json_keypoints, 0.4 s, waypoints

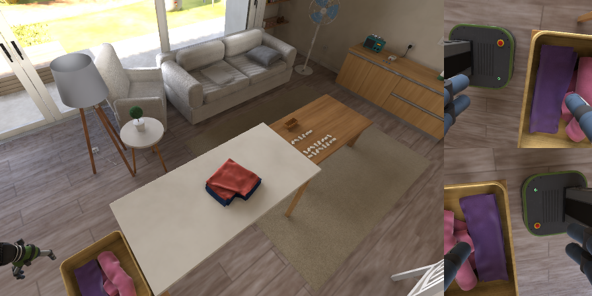R 353 -143 994, -11 0 -99, -99 0 11, 99, tips 0 -59 146, 12 58 147, -12 58 147. L 351 147 992, -10 0 -99, 99 0 -10, 100, tips 0 59 146, 12 -58 147, -12 -58 147. Base. Camera 752 -548 2140, 44 50 -75, 79 -62 5
{"right": {"points": [365.9, -143.4, 1112.9, 412.6, -143.4, 987.3, 294.0, -143.1, 999.9], "thumb": [0.0, -58.8, 145.6], "index": [11.5, 57.5, 146.5], "middle": [-11.5, 57.6, 146.8]}, "left": {"points": [363.1, 146.3, 1111.1, 410.2, 146.6, 985.5, 290.9, 146.7, 998.1], "thumb": [0.0, 59.1, 145.6], "index": [11.5, -58.0, 146.8], "middle": [-11.5, -57.8, 146.7]}, "base": [0.0, 0.0, 0.000]}

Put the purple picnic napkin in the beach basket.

{"done": true}
